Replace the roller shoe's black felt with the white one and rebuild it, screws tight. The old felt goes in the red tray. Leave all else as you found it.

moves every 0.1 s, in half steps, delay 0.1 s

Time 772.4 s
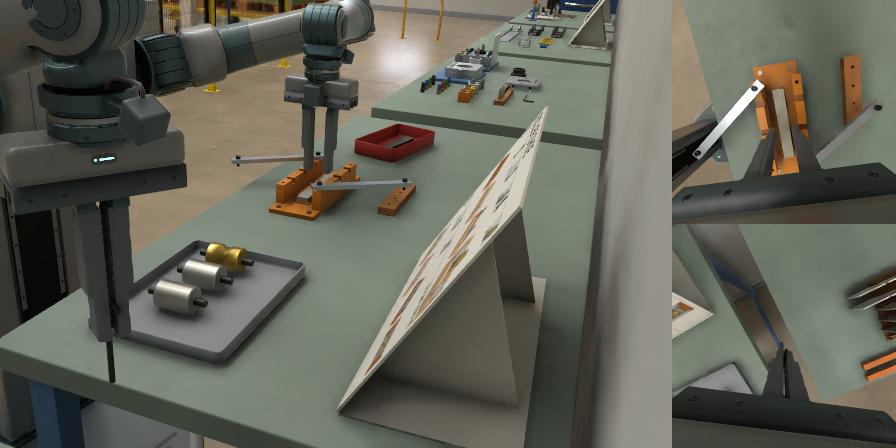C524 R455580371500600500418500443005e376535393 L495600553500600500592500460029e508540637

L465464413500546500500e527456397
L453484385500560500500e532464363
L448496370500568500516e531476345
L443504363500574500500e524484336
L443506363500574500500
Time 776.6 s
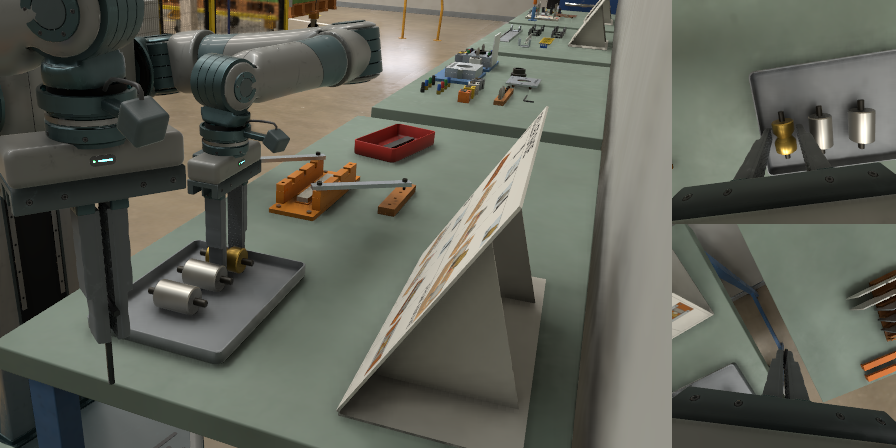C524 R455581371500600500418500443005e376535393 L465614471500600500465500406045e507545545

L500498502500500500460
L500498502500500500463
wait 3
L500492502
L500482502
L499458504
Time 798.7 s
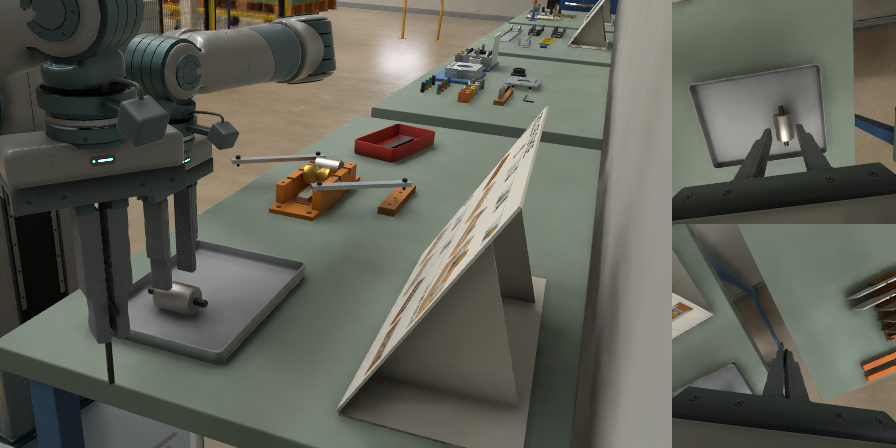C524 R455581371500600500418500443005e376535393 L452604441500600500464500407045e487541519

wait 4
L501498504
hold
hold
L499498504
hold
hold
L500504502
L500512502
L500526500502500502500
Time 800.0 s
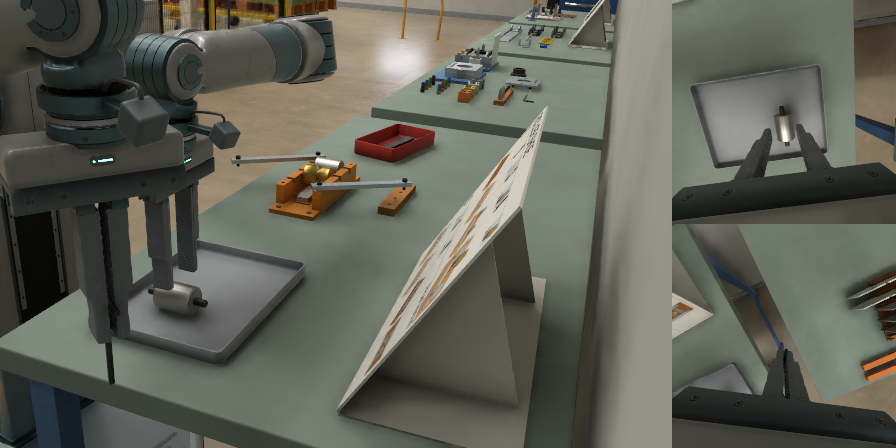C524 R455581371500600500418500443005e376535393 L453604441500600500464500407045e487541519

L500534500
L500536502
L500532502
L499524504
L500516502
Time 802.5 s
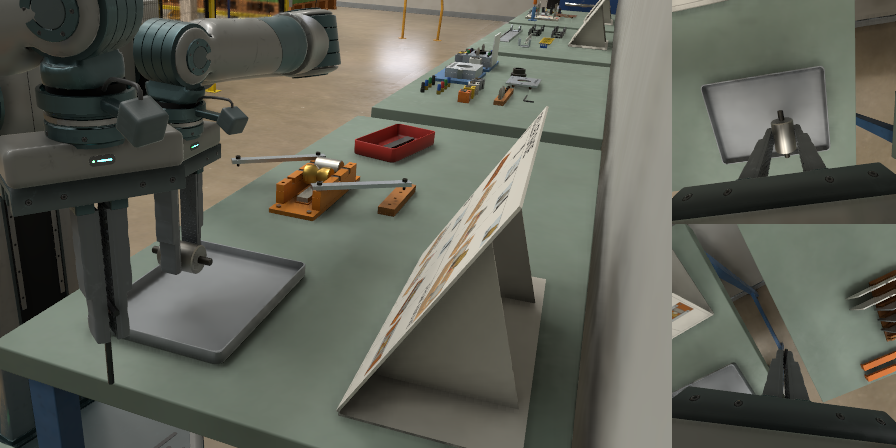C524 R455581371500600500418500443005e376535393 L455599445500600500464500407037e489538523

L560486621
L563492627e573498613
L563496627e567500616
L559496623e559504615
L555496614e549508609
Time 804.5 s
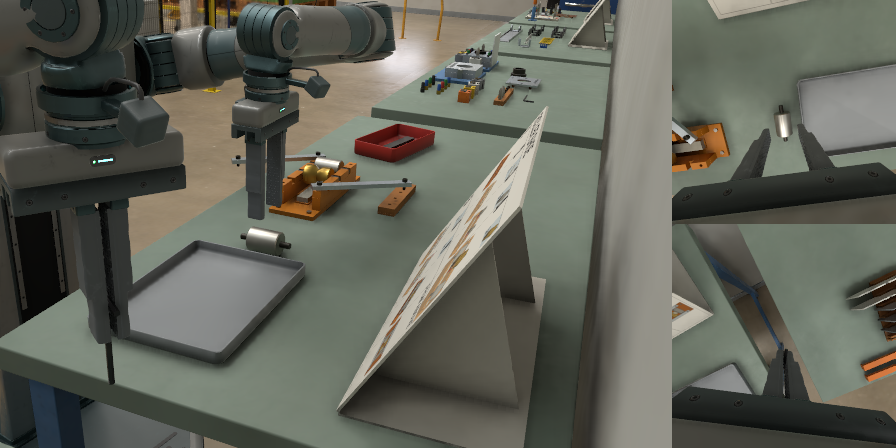C524 R455581371500600500418500443005e376535393 L477601489500600500464500407050e514540565

L497530504500502498500
L499520504
hold
hold
hold
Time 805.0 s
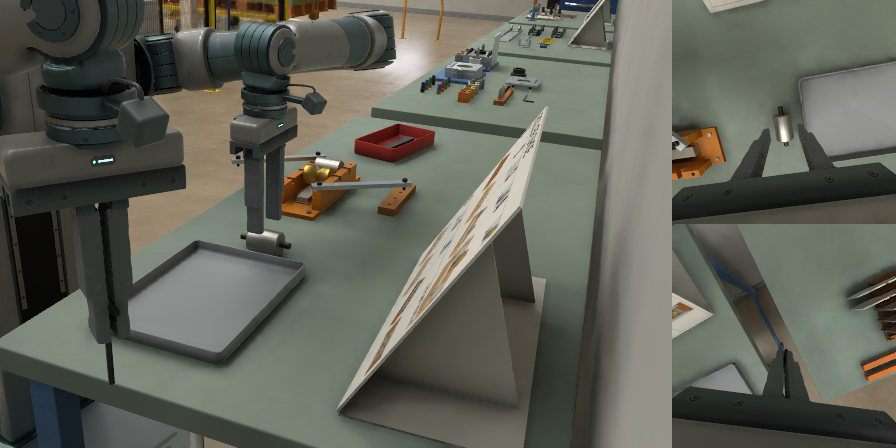C524 R455581371500600500418500443005e376535393 L476605489500600500463501407050e514543565

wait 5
L500504502498500502500
L502512502
L502526502
L502536502
L500540502500498500500
L500534502
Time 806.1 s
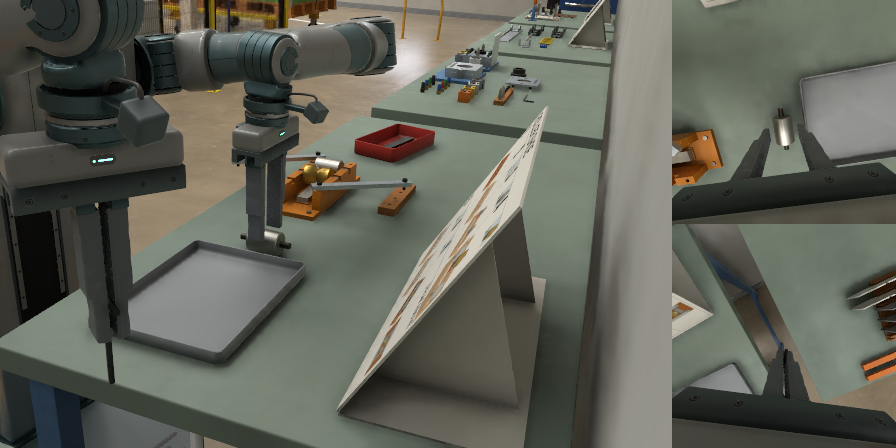C524 R455581371500600500418500443005e376535393 L477609489500600500463499407050e515546565

L499526504
L499516504
hold
hold
hold
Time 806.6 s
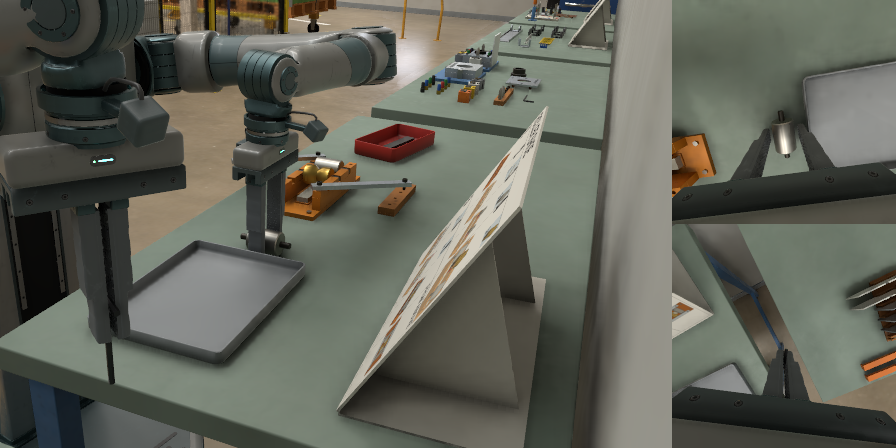C524 R455581371500600500418500443005e376535393 L477615489500600500464500407050e515549565

L500498502500500500460
L500498502500500500460
L498498502500500500460
L498498502498500500490
L498498502498500500490
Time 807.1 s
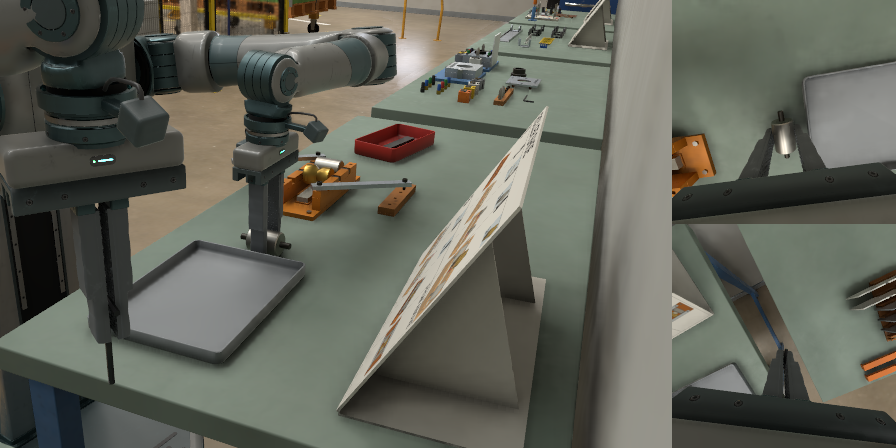C524 R455581371500600500418500443005e376535393 L477615489500600500464500407037e515549565

L500498502498500500490
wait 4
L500494502
L500486502
L500466502
L500444502
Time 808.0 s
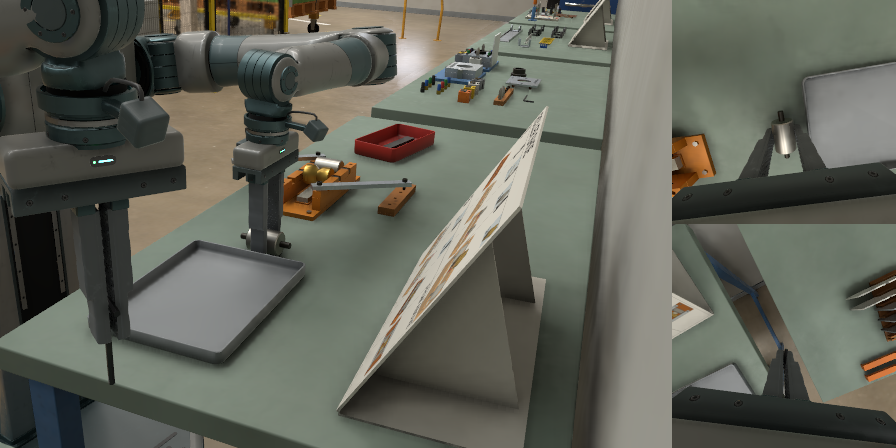C524 R455581371500600500418500443005e376535393 L477614489500600499464499407037e516549566

L500424502e490450498
L500412502
L500420500
L498440502
L500468502
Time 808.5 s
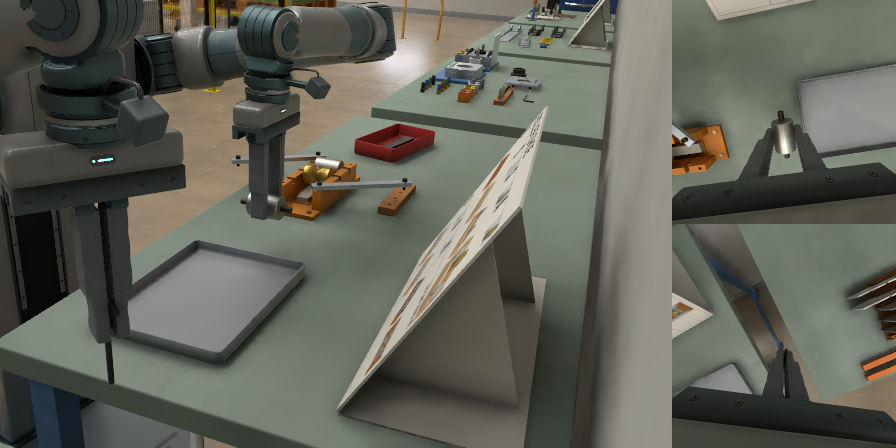C524 R455581371500600500418500443005e375535393 L477598489500600499464499407037e513538566

L500484502
hold
hold
B500501501
B498508505
B494520512
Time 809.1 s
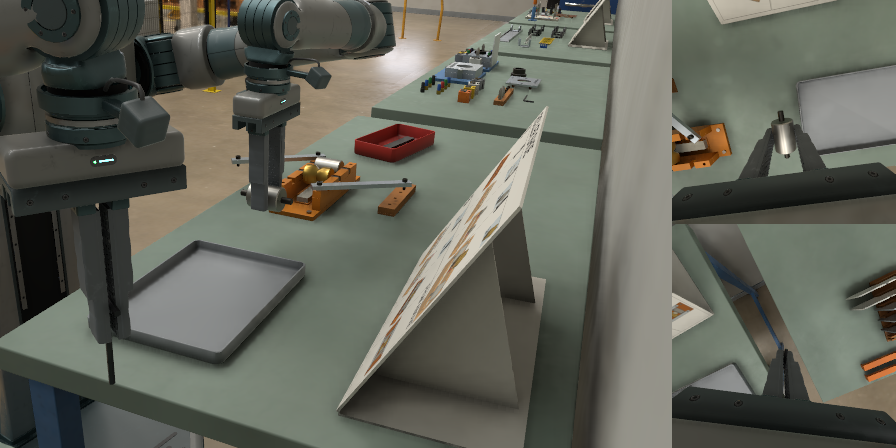C524 R455581371500600500418500443005e376535393 L477596489500600499464499407037e513538566

B489534521
B485546529
B482554533
B481556534
B482554534
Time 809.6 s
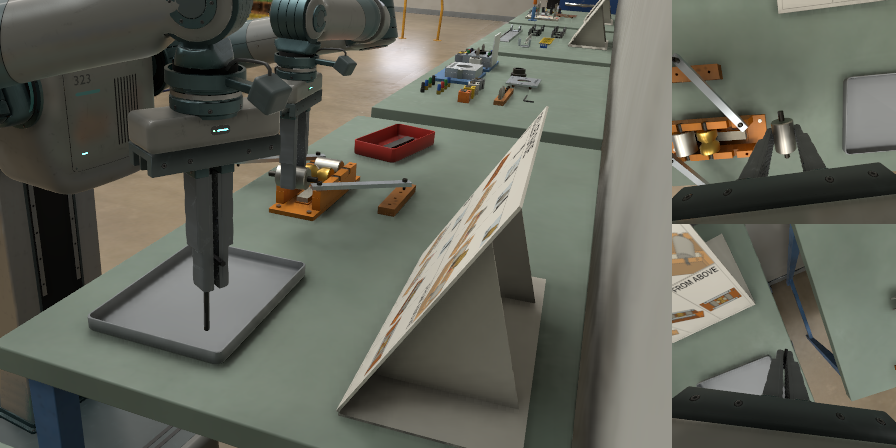C524 R479580405499600500424500435005e399535422 L489596524500600499473499404037e517538609

B484548531
B488538524
B492525516
B497512508
hold
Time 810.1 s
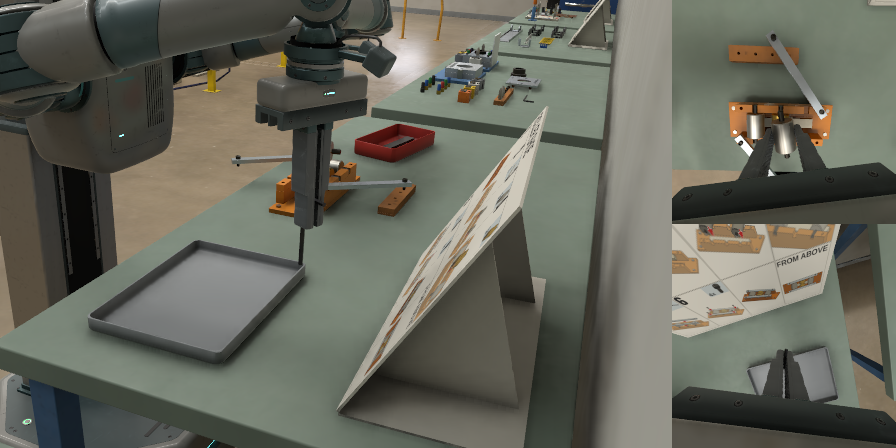C524 R496580437499600499430499429005e414535443 L496596557500600498482498402037e517538638

hold
hold
L499494506500500500500
L499494508
hold
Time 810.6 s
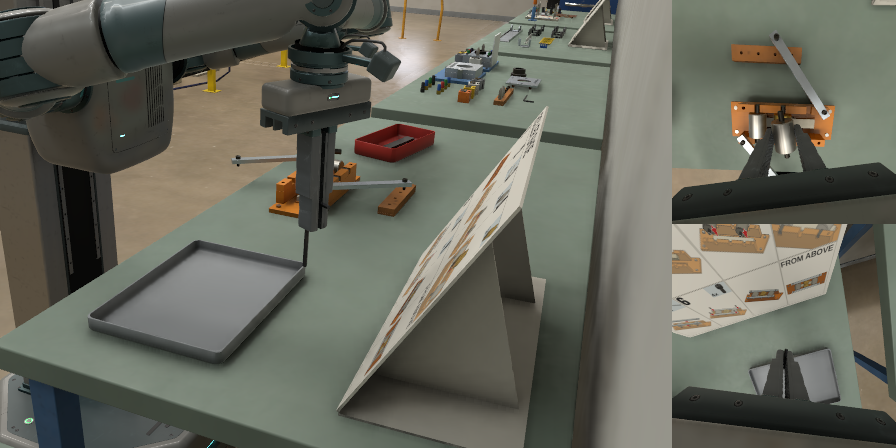C524 R496581435500600500430500429005e414535442 L496596555500600499482499402037e517538638

hold
hold
L494492489500506500500
L488490476500512500500
L479494456500520500500
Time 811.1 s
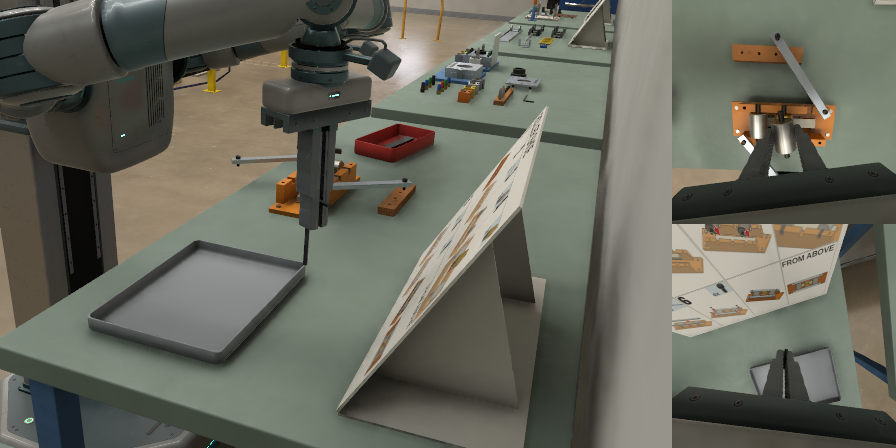C524 R496581435500600500430500429005e414535442 L495596554500600500480499402037e517537635

L475500443500524498500
L476514448500522498500
L482524461500518498500
L489530480
L495526493
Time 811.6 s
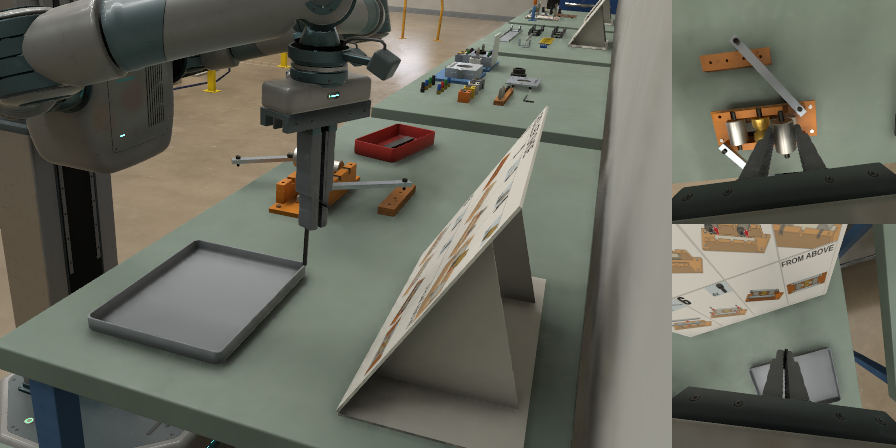C524 R496581435500600500430500429005e414535442 L491598544500600501466501406037e515539625

hold
L497502504
hold
hold
hold
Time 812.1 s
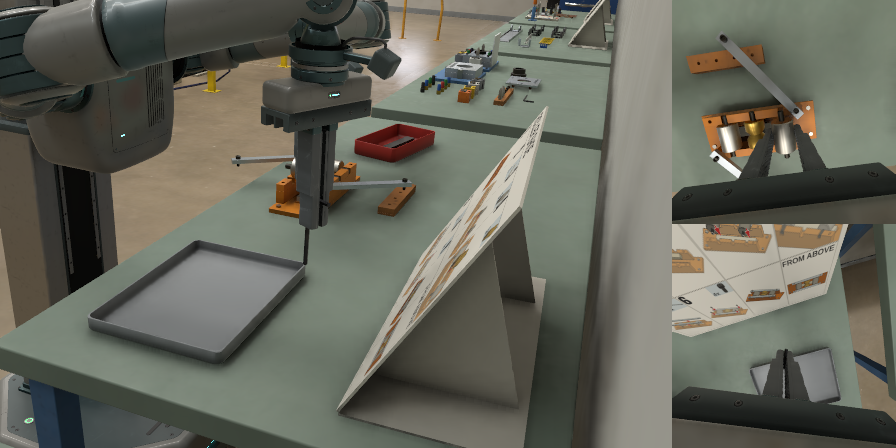C524 R496581435500600500430500429005e414535442 L491602543500600500464500407037e516542623

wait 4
L500496502
L502498502
L502504502498502502500
L499512504
L499520504
L499522504
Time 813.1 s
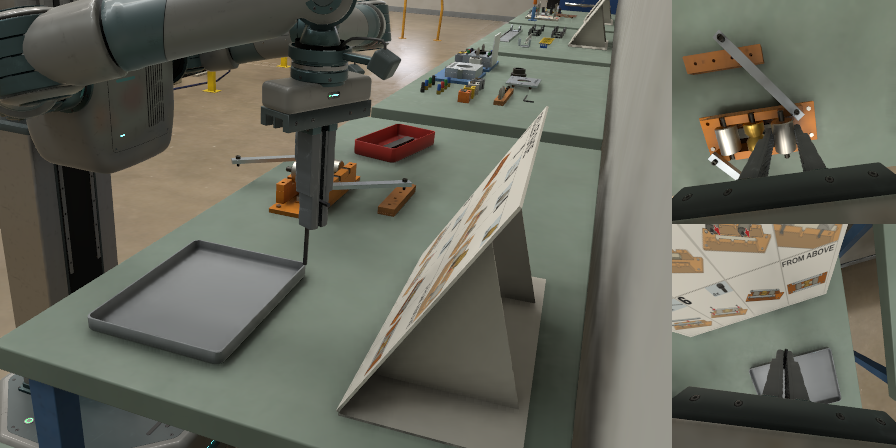C524 R496581435500600500430500429005e414535442 L491605543500600499463499407037e516544624

L500520502
L498516502
L498510502
L498506502
hold
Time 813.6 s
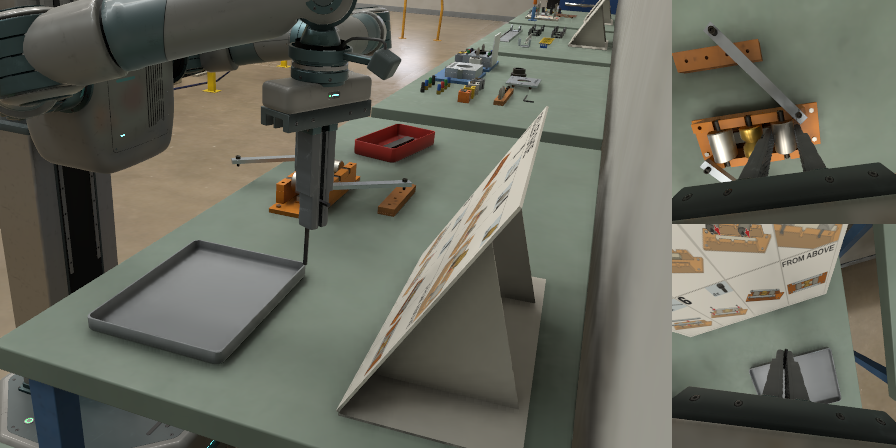C524 R496581435500600500430500429005e414535442 L491609543500600499463499407037e517546624

hold
hold
L498500502500500500510
L498500502500500500505
hold
hold
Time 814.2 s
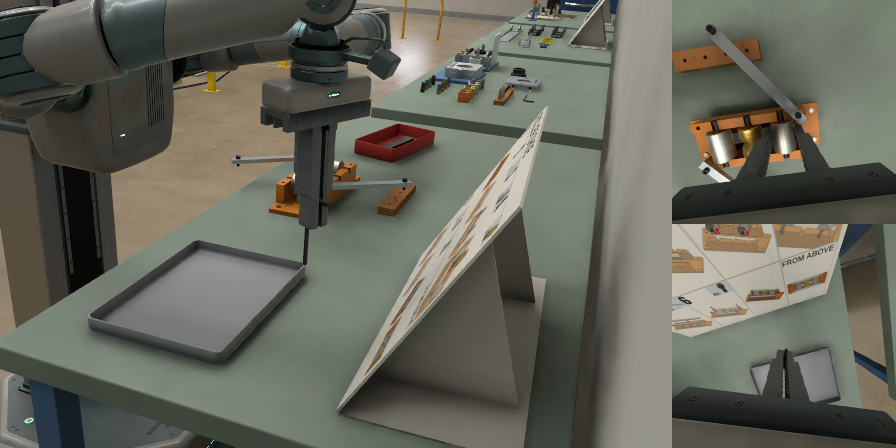C524 R496581435500600500430500429005e414535442 L491610543499600500463500407042e517547624

hold
hold
L499490504
L499478504
L499458504500498500500
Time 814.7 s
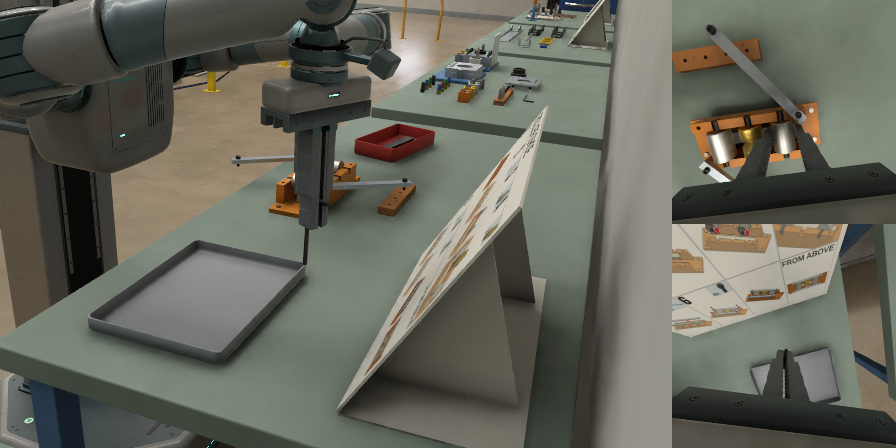C524 R496581435500600500430500429005e414535442 L491608543499600500463500407042e517546624

L495442505500492500500e492462499
L484438512500474500500e491454505
L472444522500452500500e491452509
L456464534500426500500e493458517
L443482542500404500482e491452521
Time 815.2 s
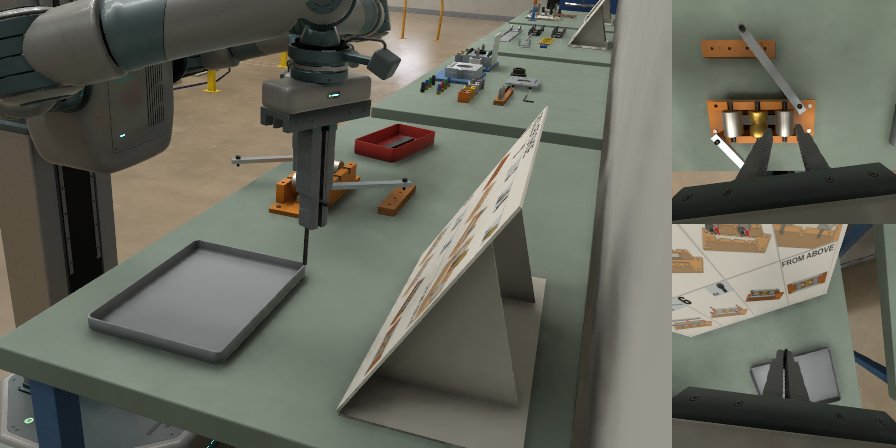C524 R496581435500600500430500429005e414535442 L487597546500600500489500401042e515536626

L436494545500392500500e486444522
L434496546500386502500e484442522
L434496548500384502500e484444524
L434498548500382502500e483446520
L434500548502382502500e479446515
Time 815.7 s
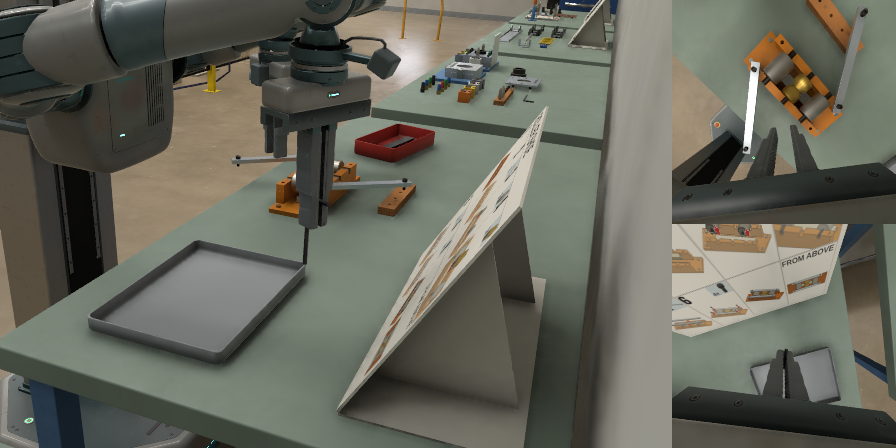C524 R496581435500600500430500429005e414535442 L474596555500600499563499422024e512525630

L434498548502384502500e476442512
L434500546500388502500e472442512
L436502545500392502500e470444509
L450504537500410502500
L465506527500436502500
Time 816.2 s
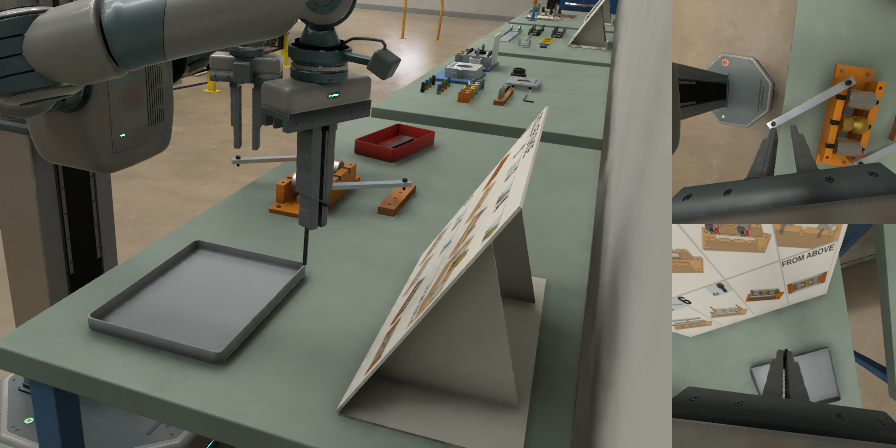C524 R496581435500600500430500429005e414535442 L458597565500600499600500505024e504509633

L479506517500464502500
hold
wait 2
L500498502500500500500
hold
hold
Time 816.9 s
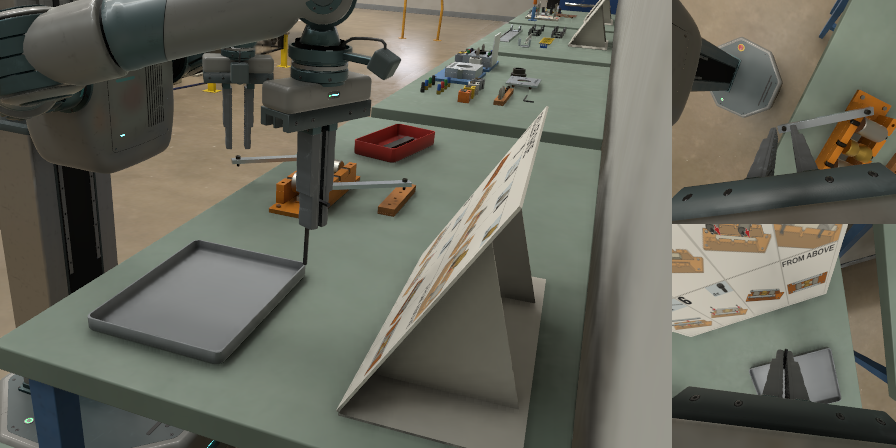C524 R496581435500600500430500429005e414535442 L456598567499600499598501521024e503507634

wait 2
L498506502
L498512502500500498500
L498520502502500498500
L499522504
L499520504
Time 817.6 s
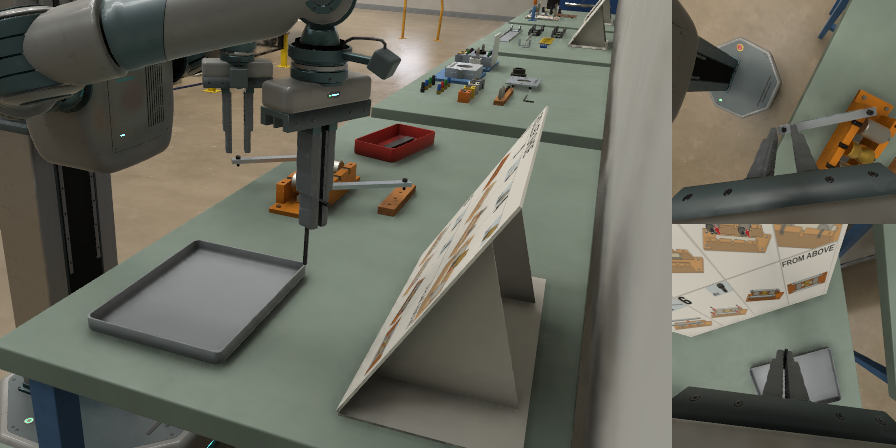C524 R496581435500600500430500429005e414535442 L456600567500600500598500521024e503507632

L499514504
hold
hold
hold
L500498502500500500476
hold
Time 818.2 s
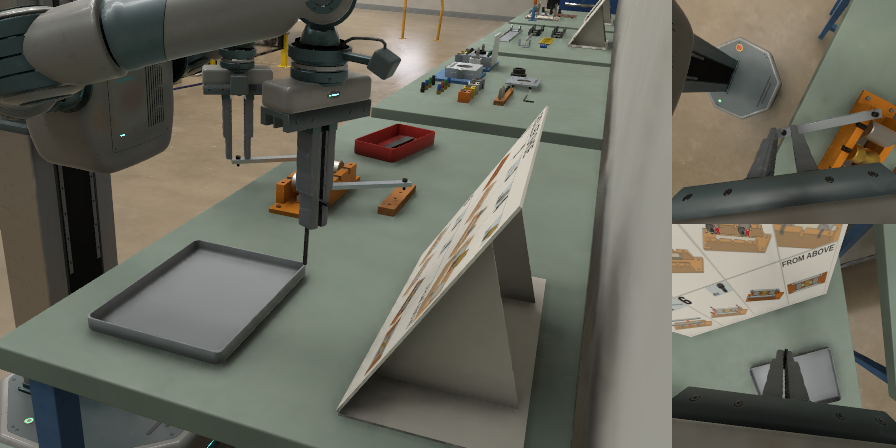C524 R496581435500600500430500429005e414535442 L456603567500600501598500521024e504509631

hold
L498500502
hold
hold
hold
L501496496498486500500
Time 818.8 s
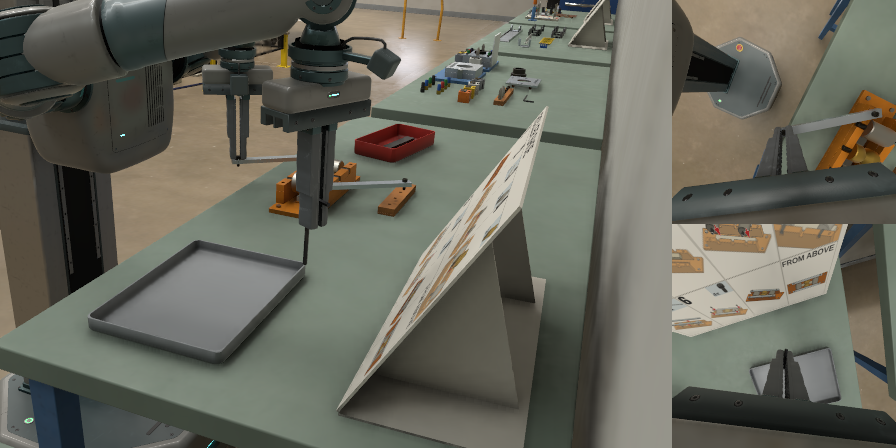C524 R496581435500600500430500429005e414535442 L456603567500600501598500521008e504509631

L504494488498470500500
L508492475498444500500e484478487
L512492465500422500500e477470480
L517492458498402500500e470464475
L521494455498392500500e470466475
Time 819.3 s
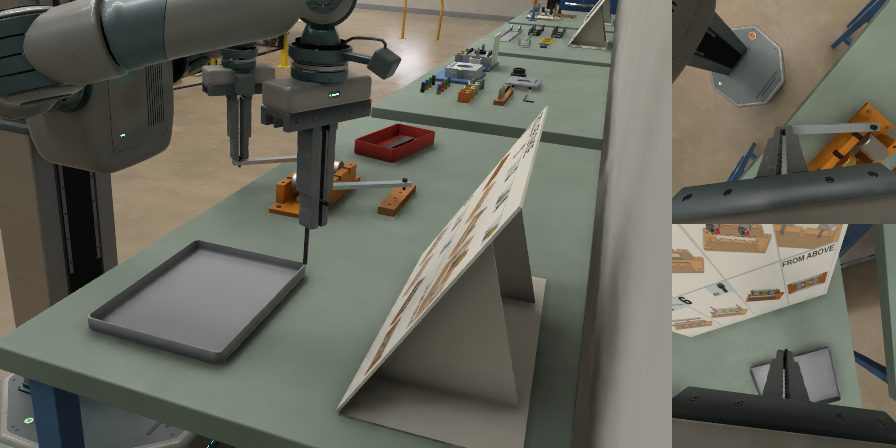C524 R496581435500600500430500429005e414535442 L457602562500600500583500556008e500504627

L525496455498388500500e468466473
L529496456498388500500
L533496459500388498500
L535496459500388498500
L537494461500388500500
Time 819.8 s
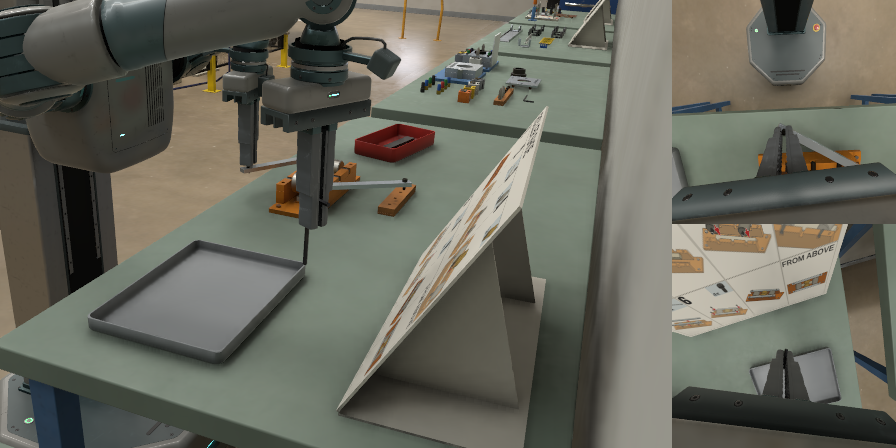C524 R496581435500600500430500429005e414535442 L464601551500600500510500600008e492496621

L538492466498390500500
L539492470498404498500
L539492474498422498500
L536492477498450498500
L533492481498472500500
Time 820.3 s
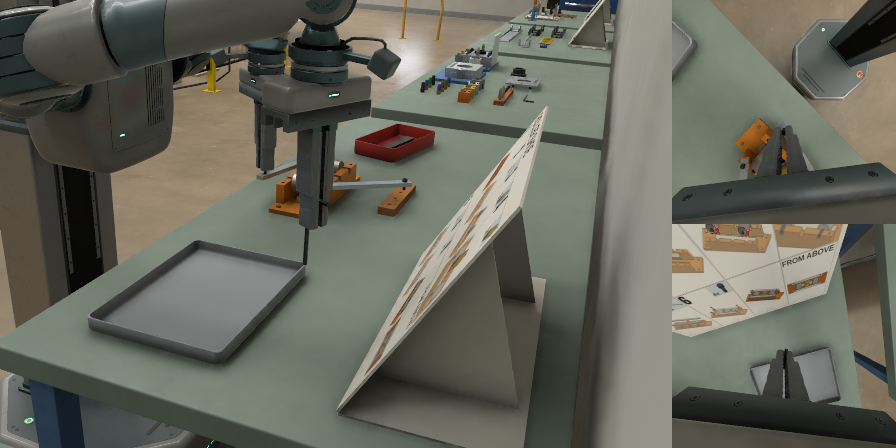C524 R496581435500600500430500429005e414535442 L473600544500600500439500579008e486491617

L531496485
L528498488500496500500
L522498491
L513498494
hold
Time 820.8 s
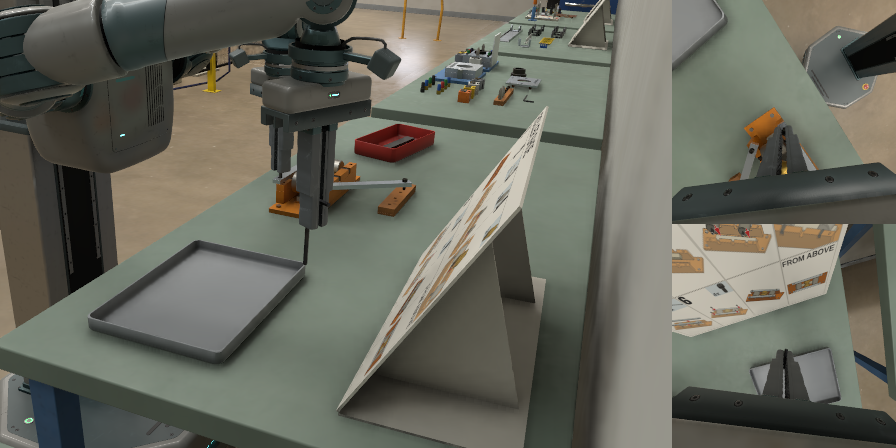C524 R496581435500600500430500429005e414535442 L479600540500600500433500574008e488493616

hold
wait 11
L499500504
L499504504
L500506502
L500508502
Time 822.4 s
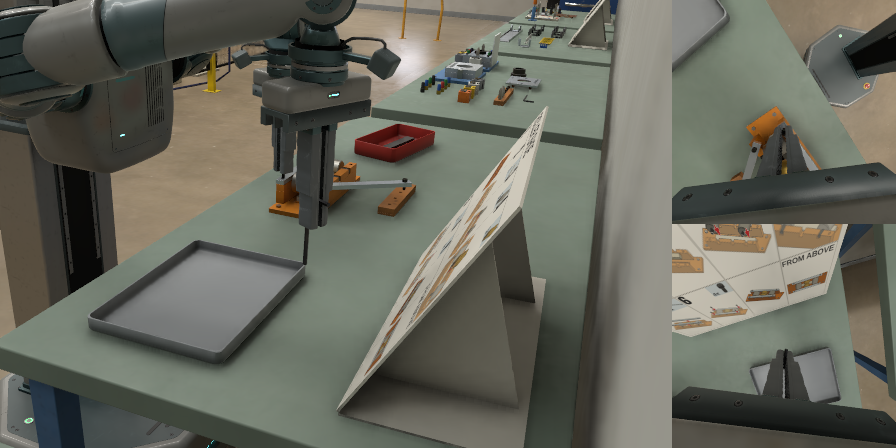C524 R496581435500600500430500429005e414535442 L480600540500600500433500574008e488493615

L498508502
L498508502
hold
L499498504
hold
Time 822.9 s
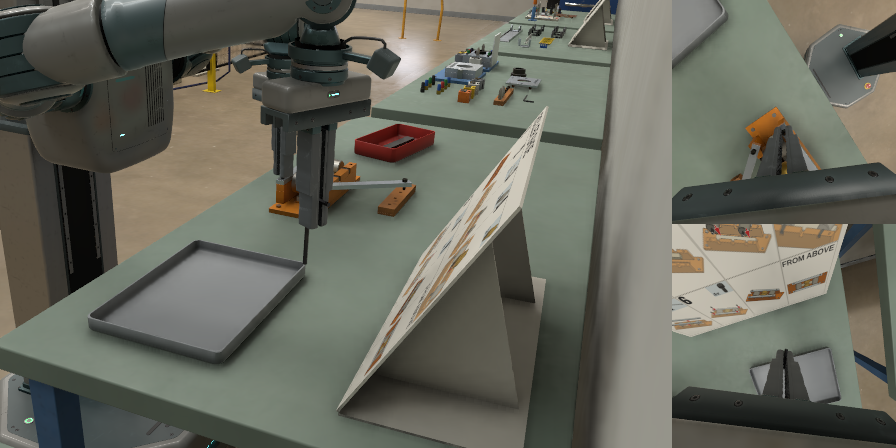C524 R496581436500600500430500429005e414535442 L480601540500600500433501574008e488494615

hold
hold
hold
hold
L499500504502546500500
L499500504502592500500
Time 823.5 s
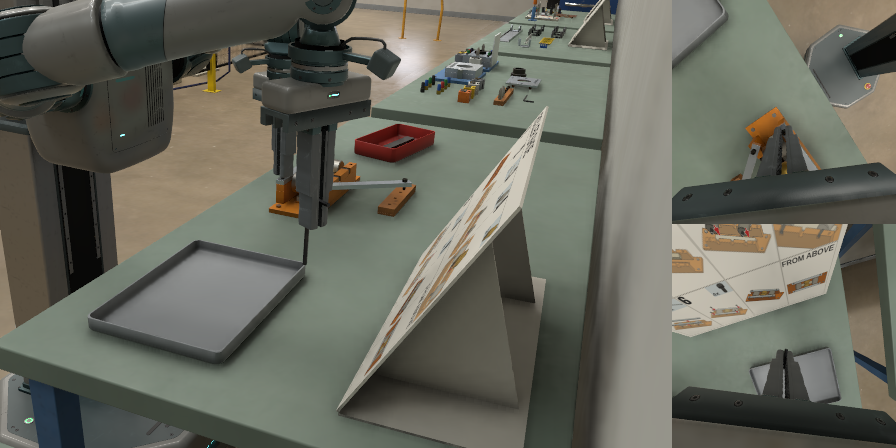C524 R496581435500600500430500429005e414535442 L480601540500600500438500578008e489495615

L499500504500622500500
L499500504500630500500
L499500504500630500500
L499500504500632500500
L499500504500632502500e538556506
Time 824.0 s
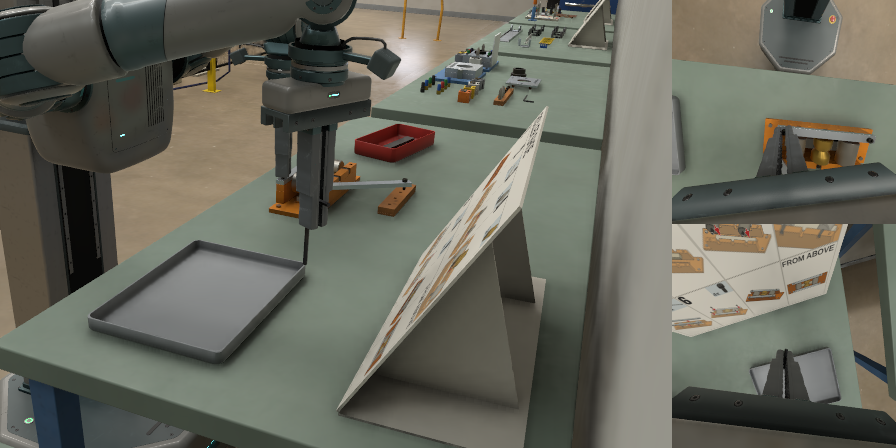C524 R496581435500600500430500429005e414535442 L480601540501600500532500595008e499507618

L499502504500632500500
L500502502500630500500
L500502502500630500500
L500502502500632502500
L500502502500632502500e525550498
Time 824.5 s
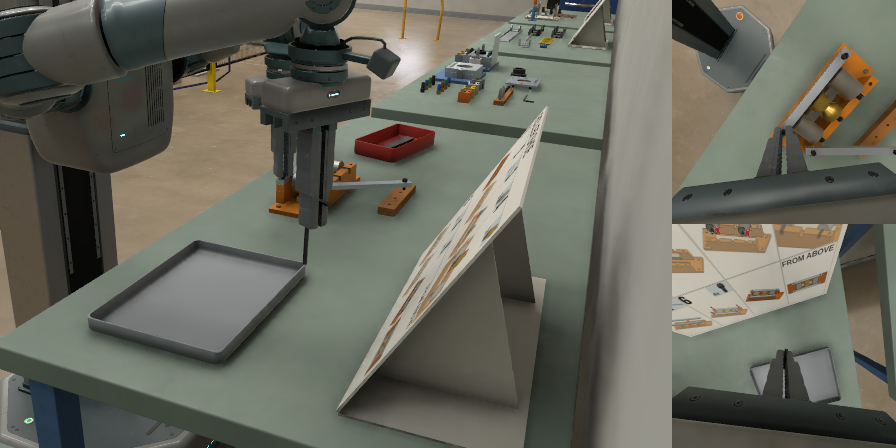C524 R496581436500600500430500429005e414535442 L480601540501600500598499521008e506518619

L500502502500632500500
L500502502500630500500
L500502502500630500500
L499502504500632500500
L497502504500632500500e513540496
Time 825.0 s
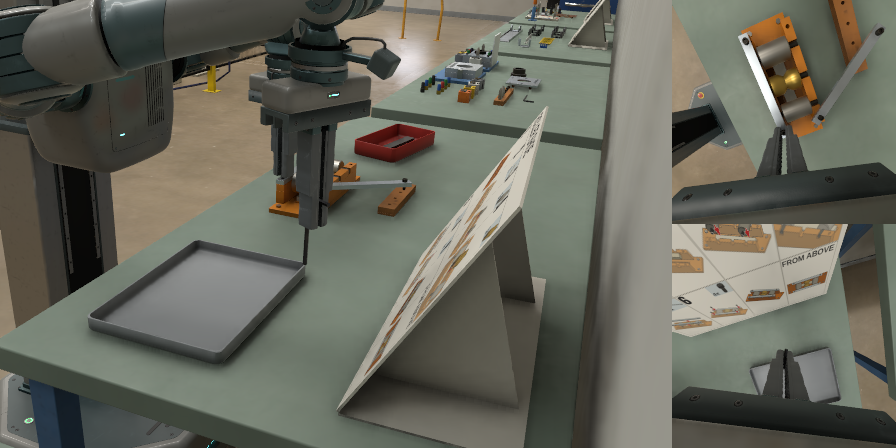C524 R496581435500600500430500429005e414535442 L480602540501600500569500427008e510527619

L497502504500632500500
L497502504502632500500
L497502504502632500500
L497502504502630500500e509538493
L497502504502630500500
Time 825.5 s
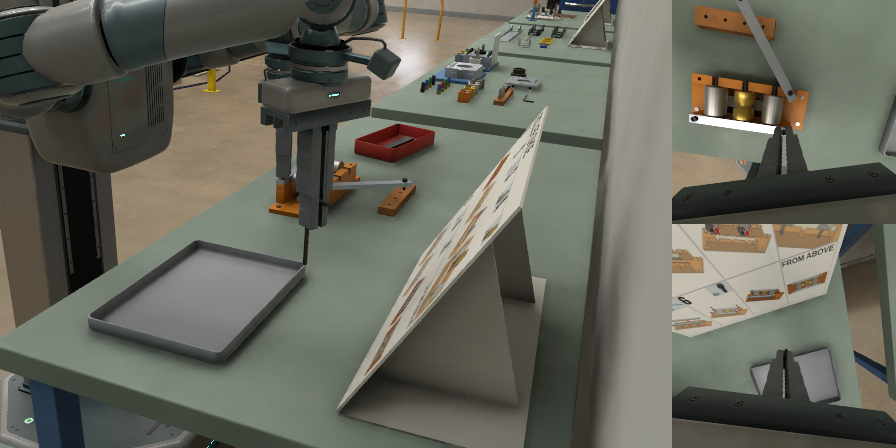C524 R496581435500600500430500429005e414535442 L480602540501600500473500404008e513535618

L497502504502632500500
L497502504502632500500e507534493
L497502504500632500500
L499502504500624500500
L499500504502586500500
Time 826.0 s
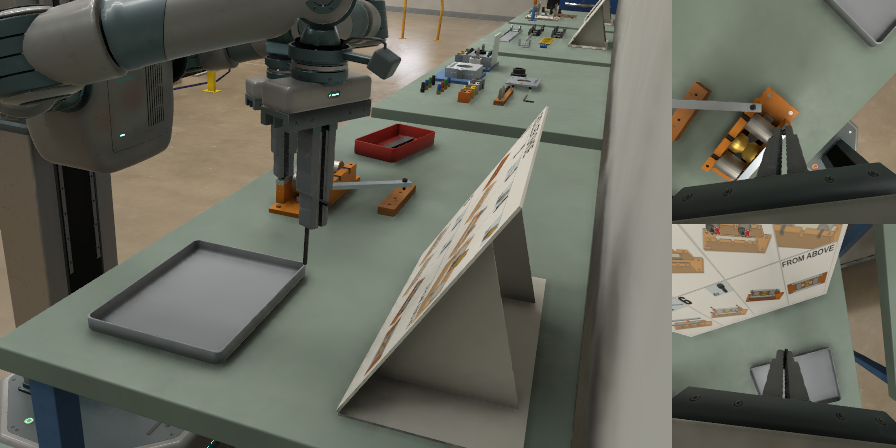C524 R496581435500600500430500429005e414535442 L480602540501600499404500473008e514542617

L499496504502542500500
L499494504
L499492504
hold
hold
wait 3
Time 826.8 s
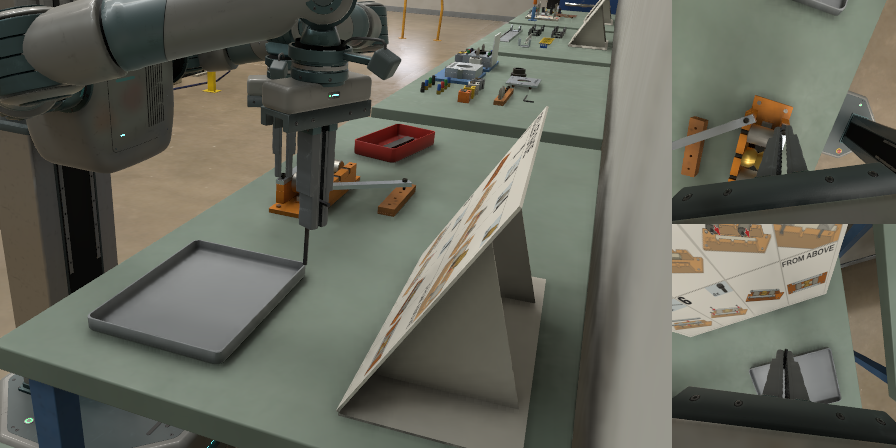C524 R496581435500600500430500429005e414535442 L480602540500600500400500492008e514543617

L499496504
L499498504
hold
L499500504500492500510
L499500504500452500508
L497500504500408500500e497478506
L498498502500378500500
L498496502500368500500
